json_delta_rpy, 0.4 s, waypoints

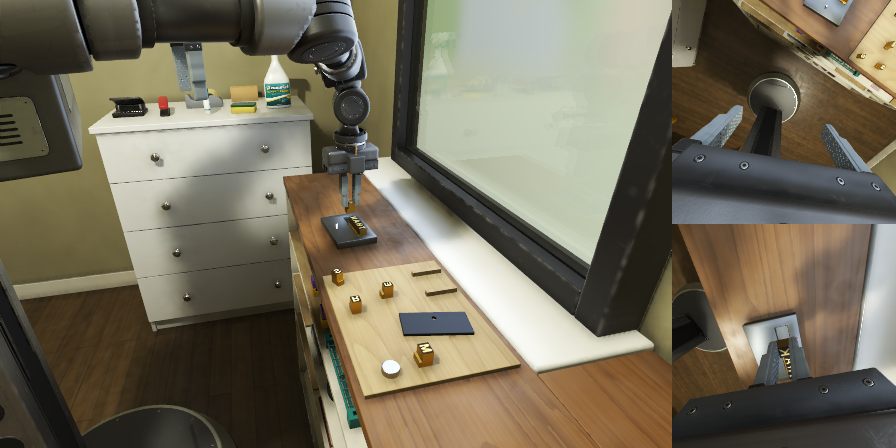R 605 -80 65, 0 0 -100, 98 -20 0, 15. L 315 -35 323, 0 0 -100, 0 -100 0, 110. Camera 172 -784 424, 44 78 -45, 87 -50 -2

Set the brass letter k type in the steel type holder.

{"right": {"position": {"x": -0.2, "y": -0.2, "z": -1.3}, "rotation": {"roll": 0.0, "pitch": 0.0, "yaw": 0.1}, "grip": 0.08}, "left": {"position": {"x": -0.1, "y": 0.1, "z": -0.2}}}
